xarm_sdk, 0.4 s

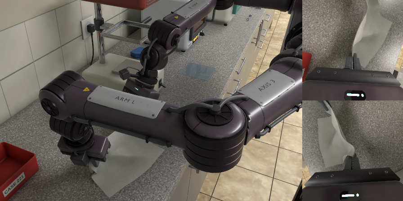R 510 218 65, 17 42 -89, 92 -38 0, 2. L 511 418 66, 7 -35 -93, -98 -21 0, 3. Camera 144 852 647, 35 -74 -57, -90 -43 2
right.set_servo_cartesian([510.5, 218.5, 65.0, -179.7, -27.2, 67.3])
right.set_gripper_position(15)
left.set_servo_cartesian([511.1, 417.7, 66.1, 179.8, -20.9, -77.5])
left.set_gripper_position(22)

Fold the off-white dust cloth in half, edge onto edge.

right.set_servo_cartesian([512.3, 221.0, 43.7, -180.1, -25.8, 66.1])
right.set_gripper_position(0)
left.set_servo_cartesian([514.1, 420.1, 44.5, 180.0, -20.1, -77.9])
left.set_gripper_position(0)
